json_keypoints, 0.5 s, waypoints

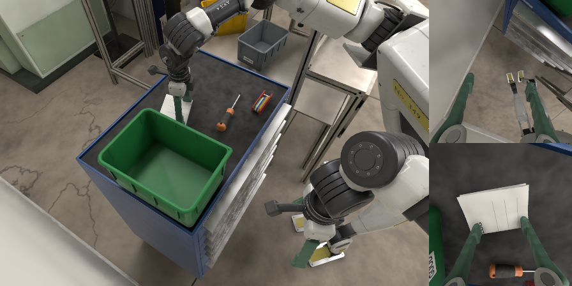R 701 -345 23, -1 0 -100, -38 -92 0, 96. L 503 176 126, 0 0 -100, -38 -93 0, 124. Camera 748 313 780, -14 -54 -83, -97 22 1
{"right": {"points": [701.7, -345.1, 143.2, 723.2, -291.1, 23.3, 678.8, -398.0, 23.1]}, "left": {"points": [503.0, 176.0, 246.2, 475.4, 109.0, 126.5, 529.8, 242.4, 126.0]}}

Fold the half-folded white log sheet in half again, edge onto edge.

{"right": {"points": [700.6, -344.9, 132.4, 719.3, -289.6, 12.6, 680.3, -398.6, 12.2]}, "left": {"points": [502.9, 176.2, 246.2, 475.4, 109.2, 126.5, 529.7, 242.5, 126.0]}}
